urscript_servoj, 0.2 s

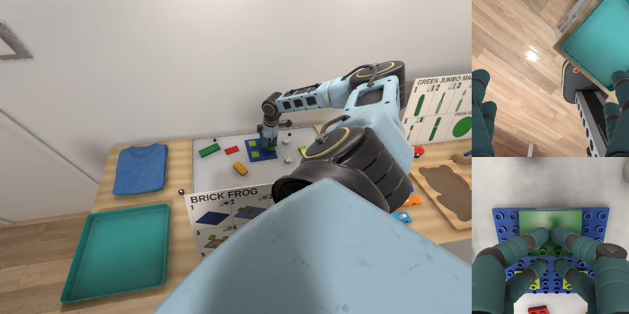R joints 31 86 -67 87 86 -54 -140, 343 -533 41, -1 -3 -100, -79 61 -1, 1, tips 19 -9 130, 19 8 130, -19 11 131, -19 -11 131. L joints 78 64 -54 100 -91 115 -56, 453 344 370, 0 0 -100, 0 -100 0, 112, tips 19 66 131, 19 -66 131, -19 -66 131, -19 66 131. Torso joints 727. Base. Head -48 55. Camera 97 -49 677, 39 -43 -82, -74 -67 0
servoj([0.5340, 1.4990, -1.1748, 1.5229, 1.5012, -0.9384, -2.4420]) # right
rq_move(253) # right
set_thumb([0.019, -0.009, 0.130]) # right
set_index([0.019, 0.008, 0.130]) # right
set_middle([-0.019, 0.011, 0.131]) # right
set_ring([-0.019, -0.011, 0.131]) # right
servoj([1.3592, 1.1171, -0.9510, 1.7488, -1.5894, 2.0094, -0.9722]) # left
rq_move(0) # left
set_thumb([0.019, 0.066, 0.131]) # left
set_index([0.019, -0.066, 0.131]) # left
set_middle([-0.019, -0.066, 0.131]) # left
set_ring([-0.019, 0.066, 0.131]) # left
set_torso([0.727])
set_base([0.000, 0.000, 0.0000])
set_head([-0.8372, 0.9586])

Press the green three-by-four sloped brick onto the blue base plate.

servoj([0.5297, 1.5017, -1.1741, 1.5243, 1.5256, -0.9299, -2.4596]) # right
rq_move(229) # right
set_thumb([0.018, -0.013, 0.133]) # right
set_index([0.019, 0.014, 0.134]) # right
servoj([1.3628, 1.1126, -0.9512, 1.7428, -1.5904, 2.0133, -0.9735]) # left
set_torso([0.726])
set_base([0.000, 0.000, 0.0001])
